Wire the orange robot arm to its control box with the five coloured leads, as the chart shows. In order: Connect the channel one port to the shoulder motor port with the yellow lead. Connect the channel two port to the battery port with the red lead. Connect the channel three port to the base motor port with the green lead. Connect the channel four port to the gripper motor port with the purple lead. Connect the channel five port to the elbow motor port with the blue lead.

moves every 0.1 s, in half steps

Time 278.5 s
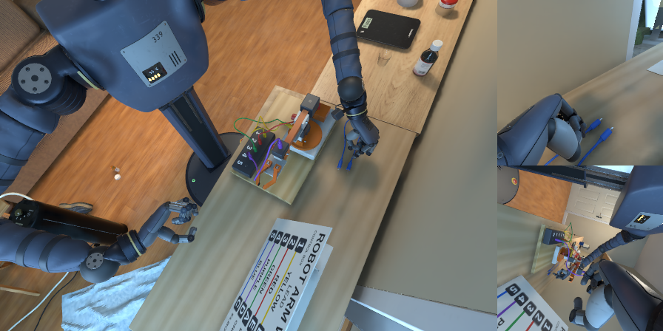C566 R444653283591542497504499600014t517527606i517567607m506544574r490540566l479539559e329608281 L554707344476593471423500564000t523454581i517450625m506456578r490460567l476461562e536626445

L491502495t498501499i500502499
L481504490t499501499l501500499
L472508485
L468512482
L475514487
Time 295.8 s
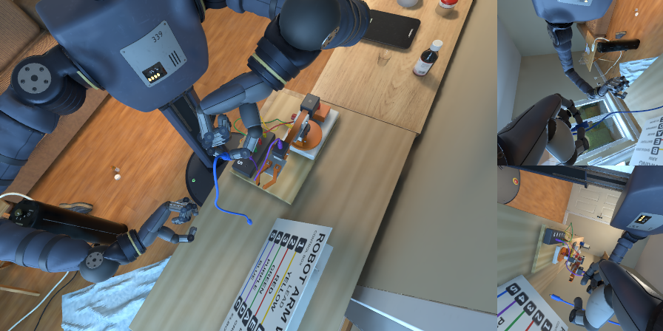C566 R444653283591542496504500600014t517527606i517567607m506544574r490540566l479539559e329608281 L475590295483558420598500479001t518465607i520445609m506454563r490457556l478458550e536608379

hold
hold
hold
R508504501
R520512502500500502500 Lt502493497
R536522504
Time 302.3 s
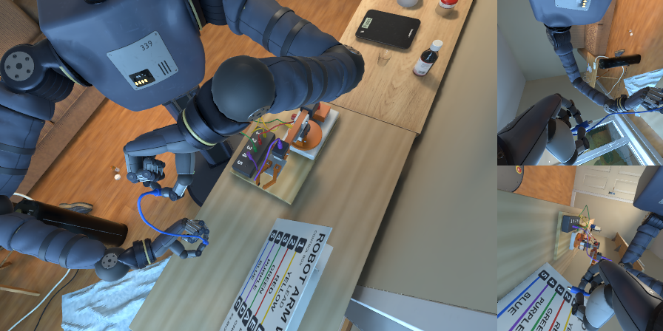C566 R446668274585546476526502597000t517535606i519555608m507545562r490542556l478542551e330619287 L448592283463559428588498453001t519466607i520445608m506454563r490457556l478458550e528609349

R520516569502478502500 L521564545504516486500
R528522588504472504500 L528580558506522483500
R533524598504468504500 L531590564508526481500t502491496i501509494
R533524602504464504500 L533594566508526481500t502490495i501511493e525530549
R533524602504464504500 L533594566508528479500t502488494i501512491e523526549
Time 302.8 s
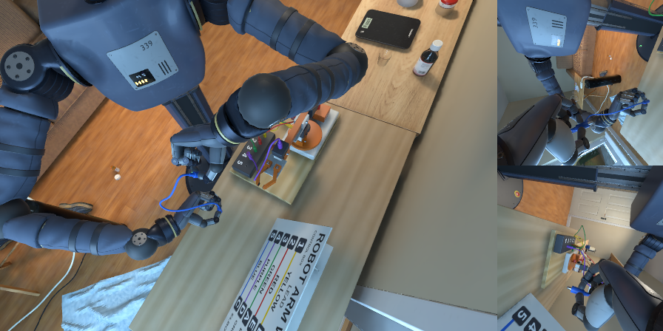C566 R454674298587549501499499600000t517535606i519555608m507545562r490542556l478542551e341623284 L455615299459568439576488436001t519466607i521446609m506454563r490457556l478458550e534618360

R533526602502466504500 L532596568508528479500t503486493i501514490e519524548
R533526602504466504500 L531594566508526479500t503485492
R533524602504464504500 L527584560506524481500t502484492
R533526600504466504500 L523570549506520485500
R528530588502470502500 L516550534505514489500
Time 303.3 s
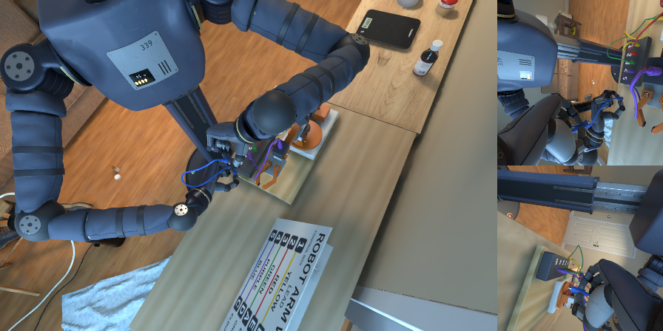C566 R463682327580552530467496594000t517535606i519555608m507545562r490542556l478542551e361629283 L464639316460579453556480419000t520465607i519446608m506454563r490457556l478458550e538624373

R522534573502476502500t502516492i503485491r500501500 L509532523503510492500t501487493i503513491
R516536550502484502500 L503516510502504496500t501488494i503512492
R509536531502490502500 Lt501493497i502508495m500500499
R504528515 Li502507495
R502518504
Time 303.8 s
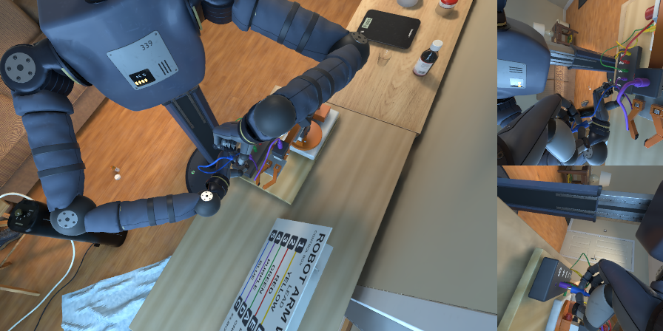C566 R467691340574553542454494589000t517535606i519555608m507545562r490543556l478542551e373636287 L465643319461581456552480417000t520465607i520445608m506454562r490457556l478458550e539625374

R498510500 Li501508495
hold
hold
hold
R498506498505500493500t503518489i504482488
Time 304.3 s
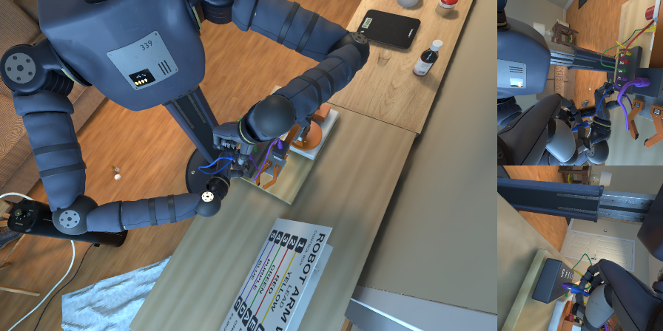C566 R467692340574553542454494589000t517535606i519555608m507545562r490543556l478542551e373636287 L465643319461581456552480417001t520465607i520445608m506454562r490457556l478458550e539625374

R496512496512500483500t503519489
R496518496514500481500t503519488
R496518498514500481500
R498516500
R500514500502500496500
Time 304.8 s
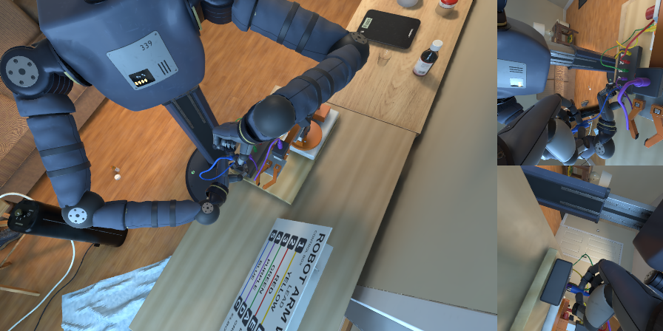C566 R466696339580537547453491588000t517535606i519555608m507545562r490543556l478542551e370645292 L465643319461581456552480417000t520465607i520445608m506454562r490457556l478458550e539625374

R502512500
R500514500
R498516498 L500500500
R498520496
R500522496
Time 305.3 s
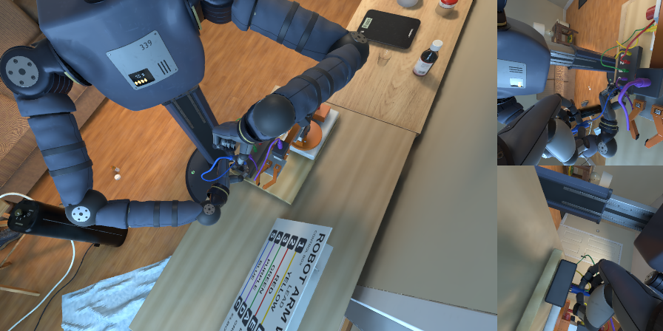C566 R466698340580536547453491588000t516536606i519555609m507545562r490543556l478542551e370647294 L465643319461581456552480417000t520465607i520445608m506454562r490457556l478458550e539625374

R500524496
R500518496
R500520496
hold
hold
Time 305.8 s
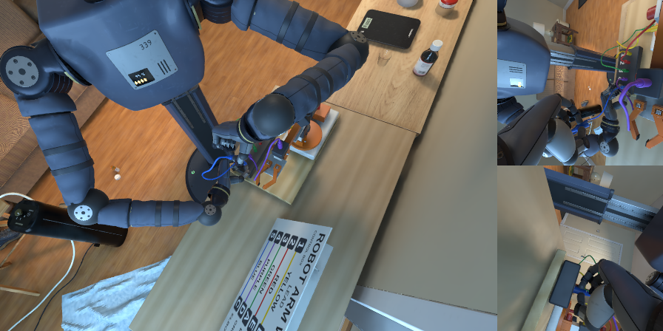C566 R466699340581536547453491588000t514536605i518556609m507545562r490543556l478542551e371647294 L465643319461581456552480417000t520465607i520445608m506454562r490457556l478458550e539625375

hold
R498510496t503509495i502490494 L509492505498496502500
R498504498t501500500i500499500 L519482514498490504500
R500500500t500498500i500501500 L533468528495480507500
R500498500t500497500i500502500 L544458541493470511500
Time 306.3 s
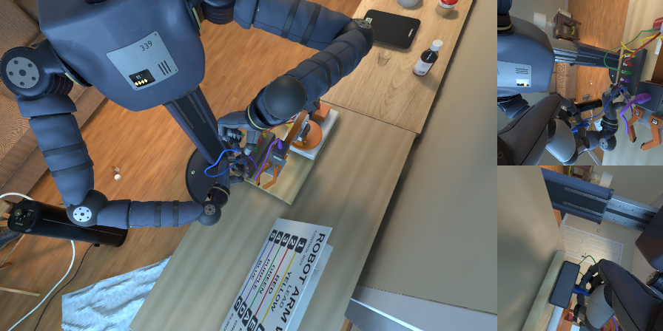C566 R466699339580537547453491588002t515535606i518558609m507545562r490543556l478542551e370647294 L470638323463578449562479424000t520465607i520445608m506454562r490457556l478458550e542623382

Rt500496500i500503499 L558458557490464515500
Rt500493502i499509499m500499503r500499502l500499501 L567464566488460517500t500492496i500509494m500501501e526426680
R496496500t502496501i499509499m500499507r500499504l501497503 L563478562490464515500t501490495i501511493e508406680
R492494497t502498500i499505499m500499509l501498505 L554490555492470513500t501488494i502512492e484390659
R489496493r500499506l500499503 L547498548493474511500t501489494i502511493e466360639
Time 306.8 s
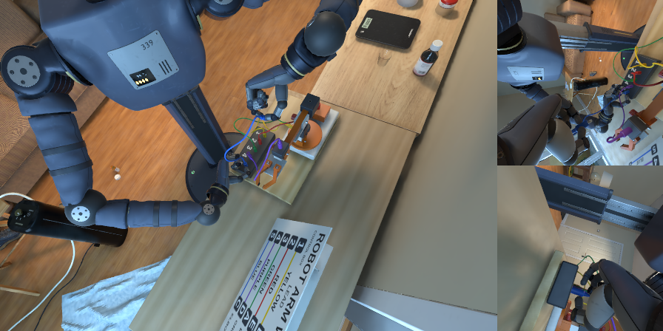C566 R465699339580537547453491588012t516529606i517567608m507543570r490541560l479539555e369647293 L487631339473568432585484450000t519465607i519445608m506455563r490457556l478458550e546603426

R483492488t501500500i500499500m500500504r500499505l500500502e487486488 L551500548493472509500t501491495i502509494e441342624
R478484485m500500503r500499504l500500502e480480486 L562500555493468511500t501493497i501508495m500499499e421364614
R477474487500502504500r500500502e472480485 L567506562490464513500e412404601
R483456492499506508500l501500502e470472480 L571516565488460515500t501491496i501510494e413454595
R494436495499510510500r500500501 L569528564488458515500t501489494i501512492m500500501e422504586
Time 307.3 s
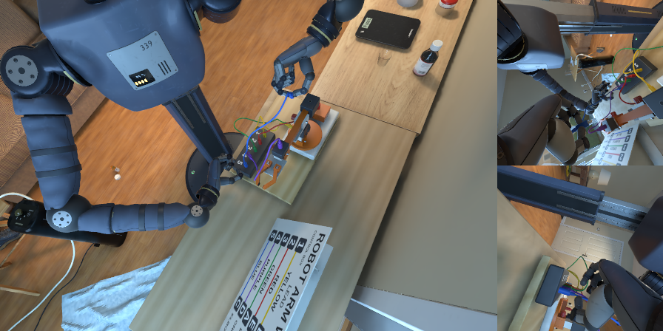C566 R460690336580540544456490589011t517529606i517566608m507543574r490541565l479539558e363641289 L505633354490559420598493483000t519465607i519445608m506454562r490457556l478458550e526573456

R511414505498514514500l500500502 L561548561490460515500t501487493i502513491e433536577
R527396513498518518500 L554564555490462515500t501486492i503514490e445552562
R534386518498522520500l500500501 L544566541492466513500t501485492i502515489e459558544
R538384518498522520500 L529560529495474509500e468556533
R538384520498522520500 L516542518497484506500e480540520
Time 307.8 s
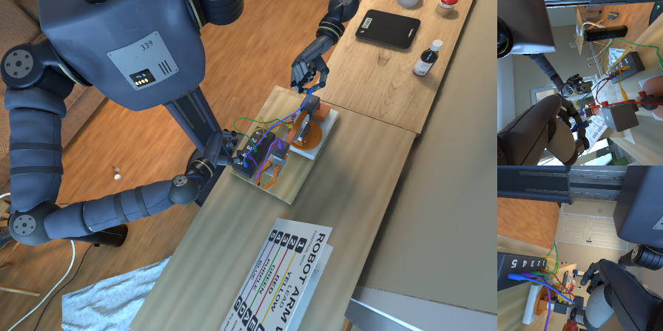C566 R468662339579555527476487596011t517529607i517566608m507543574r490540566l478539559e365621280 L518648365509552415599504513000t519465607i519445608m506455563r490457556l478458550e512586472

R542384521497522522500 L507524511500492504500e491520507
R546388523497522522500 L502512504i503515490e500506500
R553392526498522520500 Lt501490495i502511493m500500499e500504500
R561396531498522520500 Lt500494497i501508495
R563402531498522520500
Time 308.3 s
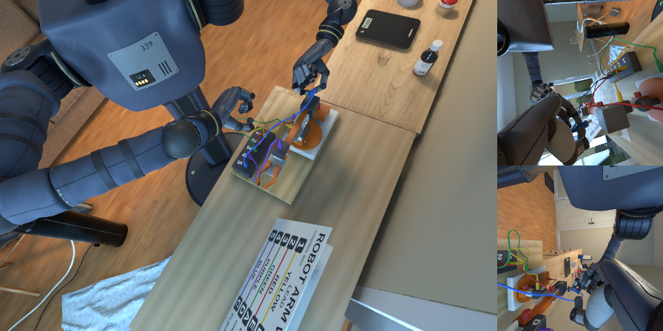C566 R483633346570571510499487599011t517529606i517566608m507543574r490540566l479539559e383583279 L518650365510552415599505515000t519465607i519445608m506455562r490457556l478458550e511589473

R559416531498520518500
R551432526498516514500
R536452516499510510500
R521470508499506506500
R508486503
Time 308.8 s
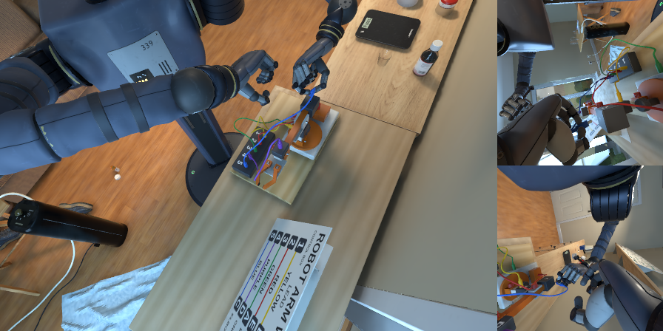C566 R493619350562578501512489599011t517529606i517566608m507543574r490540566l479539559e395561291 L518650366510552415599505515000t519465607i519445608m506455562r490457556l478458550e511589473

hold
hold
hold
L500504504487498492500e472546519
L499510506475498487500e440602533
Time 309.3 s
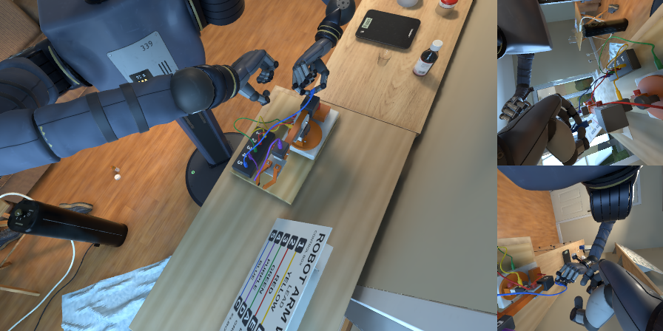C566 R493619350562578502512489599011t517529606i517566608m507543574r490540566l479539559e395561291 L519651366512546412599503516000t519465607i519445608m506455562r490457556l478458550e509593474

L495512506468500484500e416648529
L494516503466502482500t500493497m500500501e404668509
R500500500 L494518499477500487500t500492496i502509494e426628492
L498516496491500495500t500490495i502510493e465564488
L500512498e491522493
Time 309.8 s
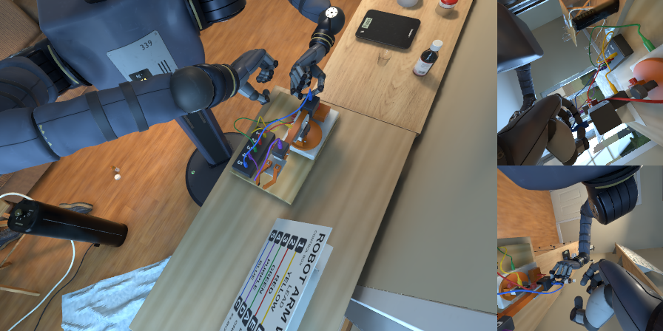C566 R493619350562578501512489599011t517529606i517566608m507543574r490540566l479539559e395560291 L518654366516525405599496515000t518465607i522445608m506455563r490457556l478458550e489626477

L500510500t500493497i500508495e498508498
Lt501492496i498510494e500504498
Lt503490495i499511493
Li502510493
hold
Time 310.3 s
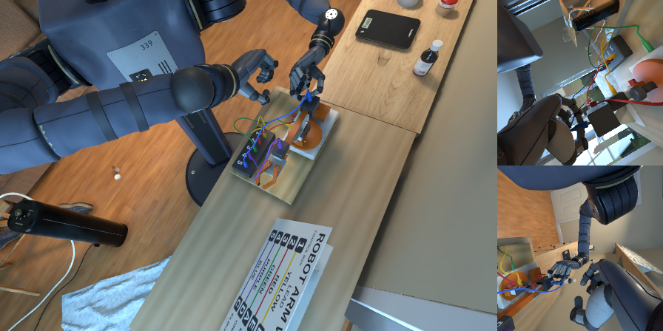C566 R493619350562578501512489599011t517529606i517566608m507543574r490540566l479539559e395561291 L517655366515526405599496515000t518465606i523445609m506455563r490457556l478458550e489627477

L504502500t503489494i500513491
Lt503487493i498515489
Lt504486492i500516488
Lt504487493i503513491
Lt503485492i503514490
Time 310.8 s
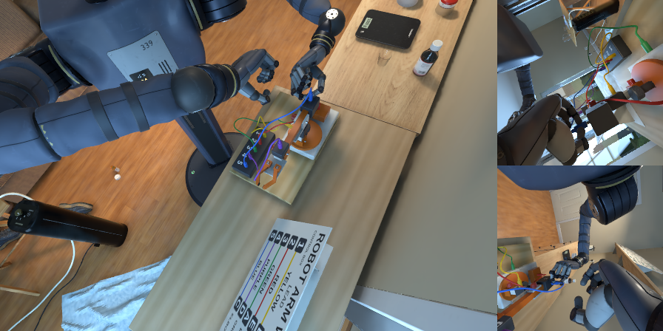C566 R493619350562578501512489599011t517529606i517566608m507543574r490540566l479539559e395561291 L518655366516526405599496515000t518465606i519446608m506455563r490457556l478458550e489627477

hold
L500502498t503483491i504516489
L500504500t503488494i503512492m500500499
L500510500t503486493i503513491
L502514498t503484491i503515489e497514494
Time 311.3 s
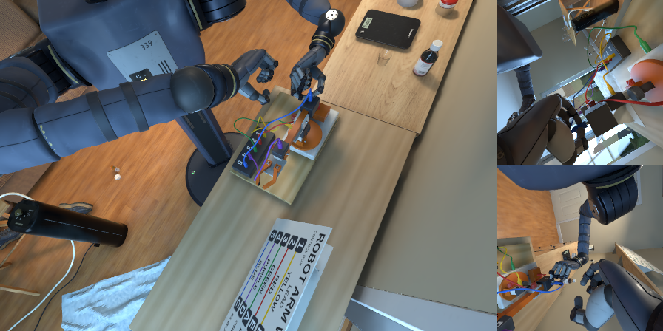C566 R493619350562578501512489599011t517529606i517566608m507543574r490540566l479539559e395561291 L518656366516525405599496515000t517465606i519445608m506455562r490457556l478458550e489628476

L502516498502500502500t504483490i504517488e497518494
L504520498t504482489i504517487e501514494
L506520499t505482490e501512494
L504518498
L504516498502500500500
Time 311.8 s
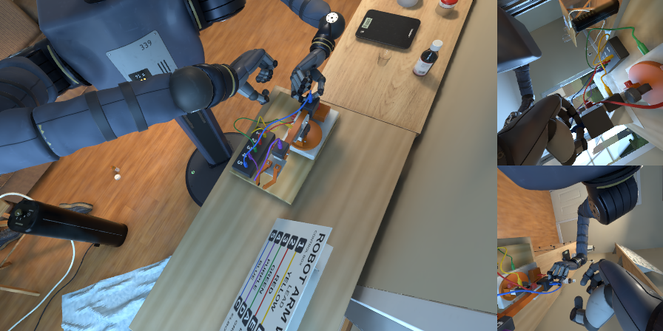C566 R493619351562578501512489599011t517529606i517566608m507543574r490540566l479539559e395561291 L518658366515526405599496515000t516465606i519445608m506455562r490457556l478458550e489630475

Lt503482489
hold
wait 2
Lt505483490i504517488
L502508498t502491496i502509495
L502504498t500501500i500501500
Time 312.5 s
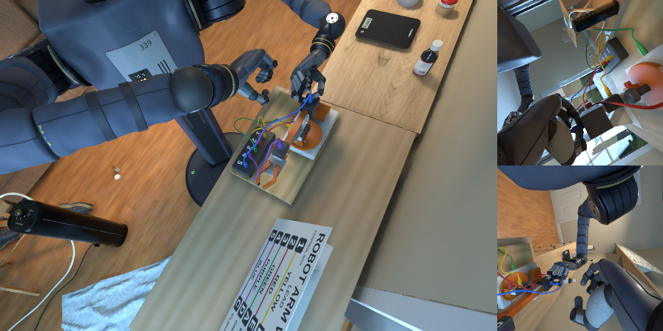C566 R493619351562578501512489599011t517529606i517566608m507543574r490540566l479539559e395561291 L518658366515527405599496515000t515465606i519445608m506455562r490457556l478458550e489630475

L502502498t500502500i500498500
L500502498498500500500t500503501i499497500
L500500498t500504500i499496500
L500498500t500509500i498489499m500501503r500502502l500501502
L499496506500504500500t502508500i499490499m500501506r500501504l500501503
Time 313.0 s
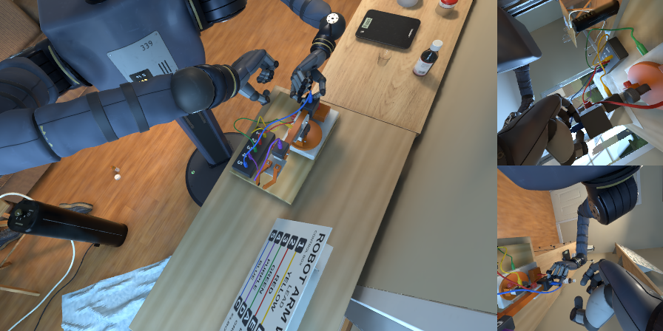C566 R493619350562578501512489599011t517529606i517566608m507543574r490540566l479539559e395561291 L518658366515526405599497515009t514471606i518438608m506455563r490457556l478458551e489630475

L500494514504508500500t502503500r500502507l501502506
L503490523506514501500i500499500m500500506l501501503
L505486529508522501500t501499500m500500506r500500504
L506482533510526501500m500501505r500500502l500500502
L508478535510526501500r500500502
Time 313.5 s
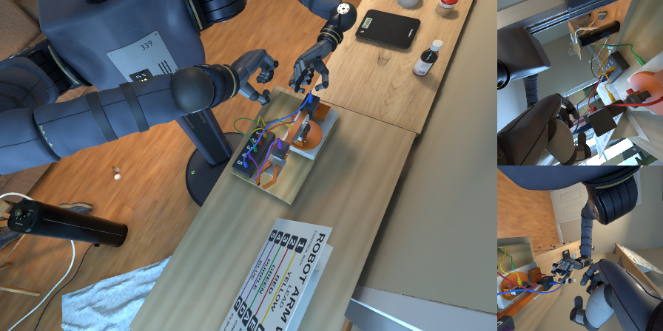C566 R493619350562578501512489599011t517529606i517566608m507543574r490540566l479539559e395561291 L519655373500532405600497498015t517474606i517433608m506456573r490459564l478460556e495625476

L512470536510522501500
L516462538508520501500m500500501r500500502l500500502
L522454541506518503500r500501501e521490494
L525450541506516503500e517502492
L526448539506516501500l501501501
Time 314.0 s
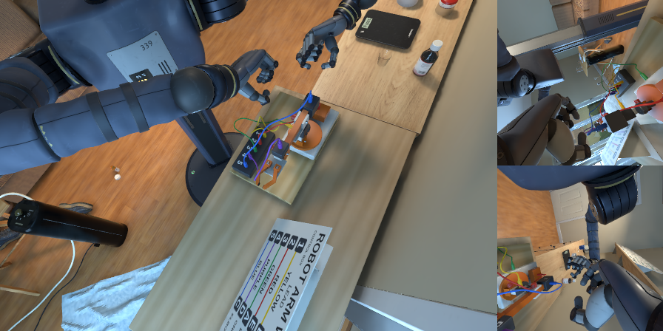C566 R493619350562578501512489599011t517529606i517566608m507543574r490540566l479539559e395561291 L523644384482539410598499480014t517474606i517433608m506457574r490460566l478460559e501620475

L524452535506514501500
L517464526504510500500
L510478515502506500500
L505488507
L502496502
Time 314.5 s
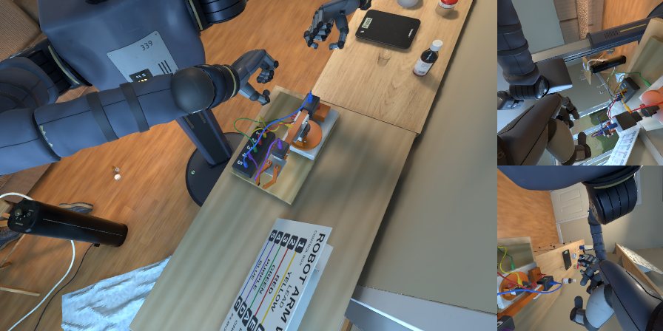C566 R493619350562578501512489599011t517529606i517566608m507543574r490540566l479539559e395561291 L527636390474542413596500472014t517474606i517433608m506457574r490460566l479461560e505617474

hold
hold
R491498487500502500500t500497500i500501500
R481494474498502498500
R465490454498504496500t500498500i500501500
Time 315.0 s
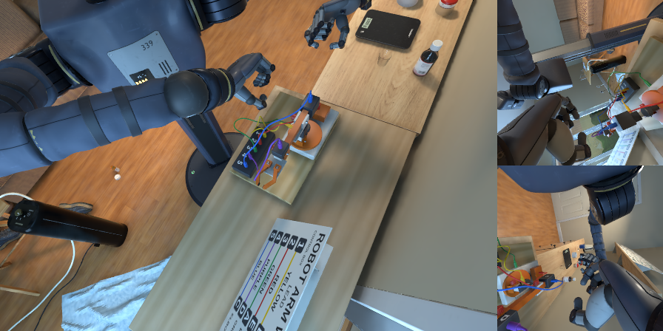C566 R490618347563578500513490599014t517526606i517567608m507543574r490540566l479539559e392560290 L527636390474542413596500472014t517474606i517433608m506457574r490460566l479461560e505617474

R453486434496506496500
R441482415497506494500
R434480406495508493500
R431480401495508493500
R431480401495508493500
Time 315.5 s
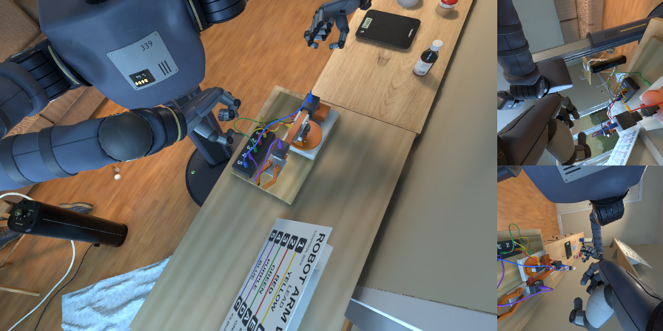C566 R473613322568573492519492598014t517526606i517567608m507543574r490540566l479539559e366563283 L527636390474542413596500472014t517474606i517433608m506457574r490460566l479461560e505617474

R431480403495508493500
R431480403495508493500
R426486411495508493500
R417492420495508493500
R407500435495508493500
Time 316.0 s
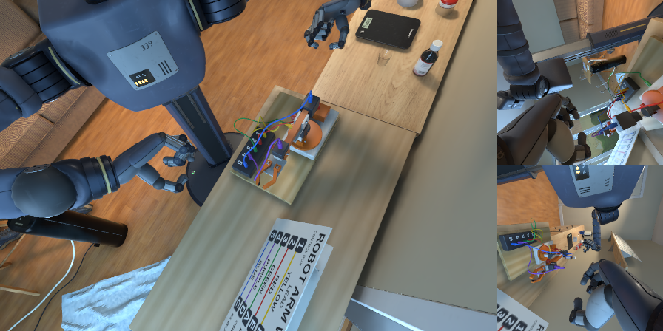C566 R452609298572567484526496596014t517526606i517567608m507543574r490540566l479539559e338571284 L527636390474542413596500472014t517474606i517433608m506457574r490460566l479461560e505617474

R397508446495508493500
R390516455495508493500
R386520463495508493500
R385520465494508495500
R387520465494508495500
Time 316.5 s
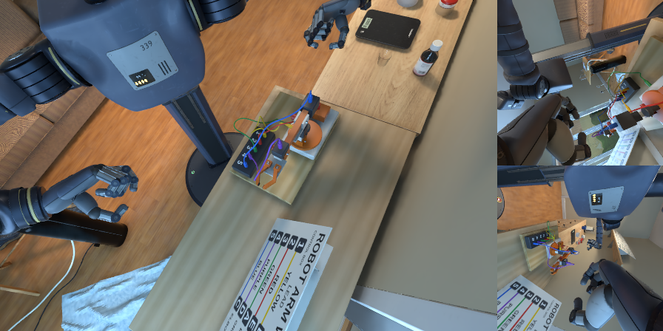C566 R421613286575561474533498594014t517526606i517567608m507543574r490540566l479539559e308584299 L527636390474542413596500472014t517474606i517433608m506457574r490460566l479461560e505617474

R399518468494506495500
R414514474496506496500
R440512481498504498500
R463508488498502498500
R483504492
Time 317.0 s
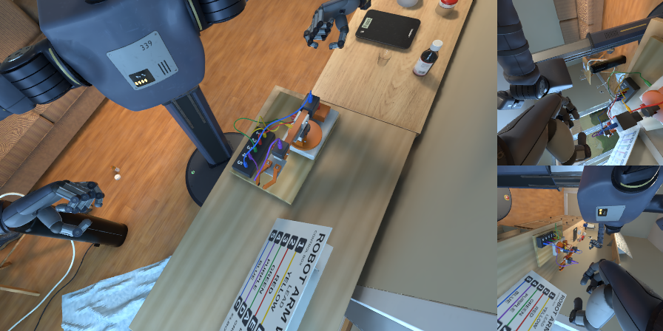C566 R403616281576557470537500593014t517526606i517567608m507543574r490540566l479539559e295593313 L527636390474542413596500472014t517474606i517433608m506457574r490460566l479461560e505617474

hold
hold
hold
hold
hold
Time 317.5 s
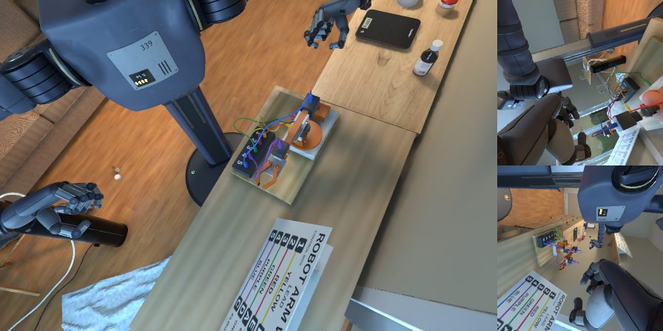C566 R403616281576557470537500593014t517526606i517567608m507543574r490540566l479539559e294593314 L527636390474542413596500472014t517474606i517433608m506457574r490460566l479461560e505617474

hold
hold
hold
hold
hold
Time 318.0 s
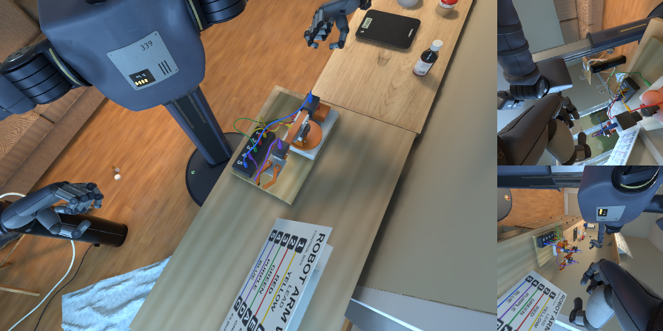C566 R403616281576557470537500593014t517526606i517567608m507543574r490540566l479539559e294593314 L527636390474542413596500472014t517474606i517433608m506457574r490460566l479461560e505617474

done
